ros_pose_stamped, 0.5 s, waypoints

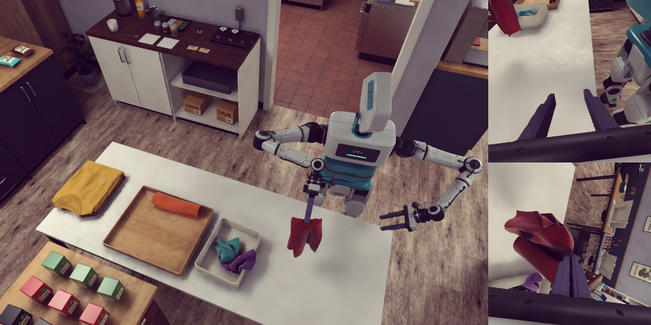R 546 -190 354, 82 -1 -58, 58 0 82, 3. L 333 212 138, 4 -77 -64, -100 -5 0, 57. Base. Camera 1379 -267 1721, -62 -16 -77, -25 97 -1
right_pose: {position: {x: 0.5458, y: -0.1902, z: 0.3539}, orientation: {x: 0.629, y: 0.627, z: 0.322, w: 0.328}}
right_gripper: {position: 0.0029}
left_pose: {position: {x: 0.3331, y: 0.2124, z: 0.1377}, orientation: {x: 0.657, y: -0.624, z: 0.306, w: 0.294}}
left_gripper: {position: 0.0573}
base: {forward: 0.0000, left: 0.0000, turn_left: 0.000}

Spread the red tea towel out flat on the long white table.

right_pose: {position: {x: 0.5454, y: -0.1891, z: 0.3546}, orientation: {x: 0.627, y: 0.629, z: 0.323, w: 0.327}}
right_gripper: {position: 0.0000}
left_pose: {position: {x: 0.3329, y: 0.2128, z: 0.1378}, orientation: {x: 0.654, y: -0.626, z: 0.306, w: 0.295}}
base: {forward: 0.0031, left: -0.0002, turn_left: -0.106}
